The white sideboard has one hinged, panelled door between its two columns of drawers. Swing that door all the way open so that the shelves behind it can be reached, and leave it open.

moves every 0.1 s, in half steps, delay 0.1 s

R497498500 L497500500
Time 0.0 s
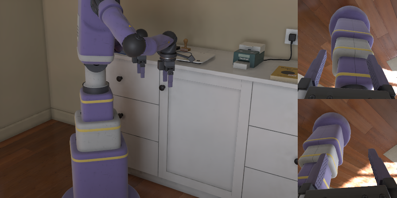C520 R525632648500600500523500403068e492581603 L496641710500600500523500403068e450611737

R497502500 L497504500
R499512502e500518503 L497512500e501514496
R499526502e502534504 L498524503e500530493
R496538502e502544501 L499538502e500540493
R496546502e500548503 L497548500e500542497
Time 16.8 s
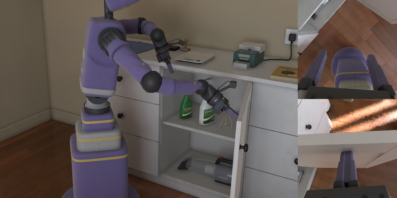C520 R597659625579559483478501402000e508618613 L533638720537593504510500400068e493592770

R517498500497500488500
R509498501498500493500
hold
hold
R496496502
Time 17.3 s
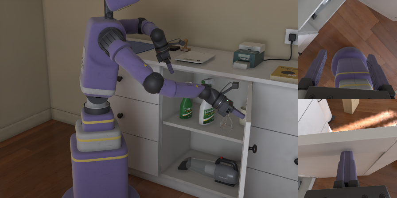C520 R602659625584551481478500402000e509620616 L533638720537593504510500400068e493592770

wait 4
R496496502501500498500
hold
hold
R482492504
R467484508500500500540
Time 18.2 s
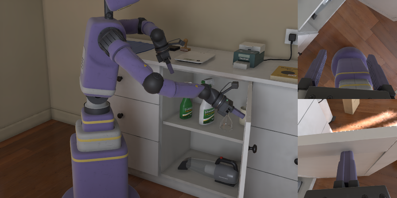C520 R601658625585550482478501402000e508620615 L533638720537593504510500400068e493592770

R445474514500500500540
R424464519500500500540
R418456522500500500540e467472454
R423456521500500500540
R442466515500500500532
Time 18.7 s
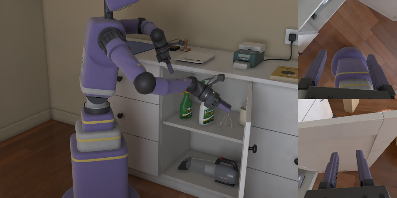C520 R584649629585550482478501402044e499614603 L532638720537593504510500400068e493592770

R463478510
R481488506
hold
hold
hold
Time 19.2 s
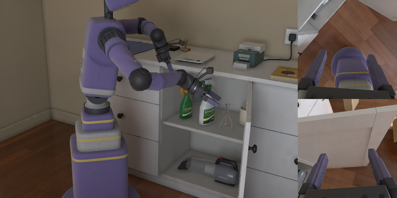C520 R577646631584550482478501402068e497612601 L533638720537593504510500400068e493592770

hold
hold
hold
hold
hold
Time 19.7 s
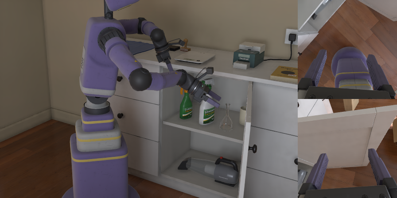C520 R577646631584550482478501402068e497612601 L532638720537593504510500400068e493592770

hold
hold
hold
hold
hold
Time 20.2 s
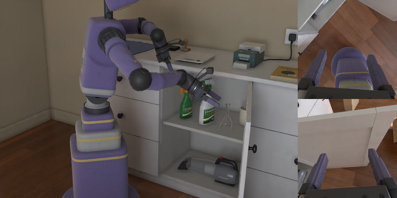C520 R577646631584550482478501402068e497612601 L532638720537593504510500400068e493592770

done
